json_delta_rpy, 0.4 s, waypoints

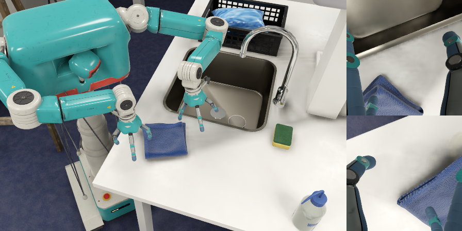R 409 88 958, 5 4 -100, 31 95 5, 103, tips 0 -58 123, 97 0 108, 0 59 124, -97 0 108. L 410 362 966, 11 15 -98, 32 93 18, 126, tips 0 73 123, 91 0 113, 0 -73 123, -95 0 110. Camera 1139 -107 1923, -60 29 -75, 45 90 0

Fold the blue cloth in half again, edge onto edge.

{"right": {"position": {"x": -51.7, "y": 29.1, "z": 4.0}, "rotation": {"roll": 12.7, "pitch": -4.5, "yaw": -12.5}, "grip": 0.63, "thumb": {"thumb_x": 0.0, "thumb_y": 9.1, "thumb_z": -0.2}, "index": {"index_x": -0.1, "index_y": 0.0, "index_z": 0.1}, "middle": {"middle_x": 0.0, "middle_y": -18.0, "middle_z": -0.3}, "ring": {"ring_x": 0.1, "ring_y": 0.0, "ring_z": 0.1}}, "left": {"position": {"x": -0.3, "y": 0.0, "z": 0.0}, "thumb": {"thumb_x": 0.0, "thumb_y": 0.5, "thumb_z": -0.2}, "index": {"index_x": 3.3, "index_y": 0.0, "index_z": -3.1}, "middle": {"middle_x": 0.0, "middle_y": -0.1, "middle_z": 0.5}, "ring": {"ring_x": -2.0, "ring_y": 0.0, "ring_z": -1.9}}}
